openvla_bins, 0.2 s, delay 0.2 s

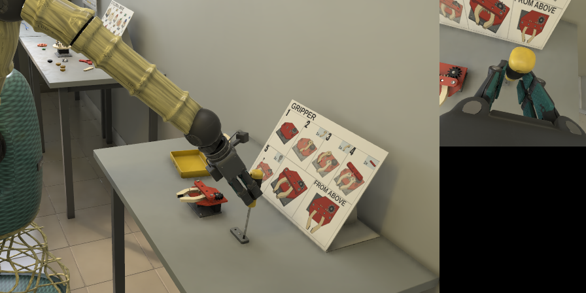R 70 111 1264, 48 66 58, 41 41 -81, 31. Base. Camera 769, 7 -91 -41

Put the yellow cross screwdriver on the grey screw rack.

130 128 129 126 127 130 0 128 128 128
